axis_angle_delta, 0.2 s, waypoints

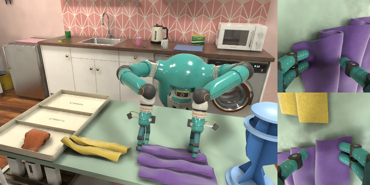R 731 -128 832, 35 -1 -94, -94 0 -35, 56, tips 0 -37 146, 12 35 147, -12 36 147. L 713 96 831, 35 -1 -94, 94 3 35, 55, tips 0 37 146, 12 -35 146, -12 -35 147. Base. Camera 1436 46 1408, -88 -24 -41, -27 96 1

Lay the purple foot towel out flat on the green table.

right position: -0.7 0.0 -0.2; rotation: -0.80 -0.19 -0.57 0.1; gripper: 5.9; thumb: 0.0 0.0 0.0; index: 0.0 0.3 0.1; middle: 0.0 0.2 0.0
left position: -0.7 0.0 -0.1; gripper: 5.8; thumb: 0.0 0.0 0.0; index: 0.0 -0.3 0.0; middle: 0.0 -0.1 0.0
base: 0.0 0.0 0.0
